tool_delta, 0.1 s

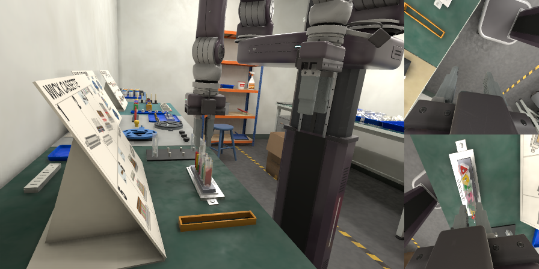R 12 170 609, 0 100 0, -97 0 -24, 18. L 232 52 495, 0 100 0, 76 0 65, 50. Base. Camera 284, 2 24 97, 100 -6 0

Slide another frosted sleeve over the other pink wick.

R500500508500500500497 L500500500
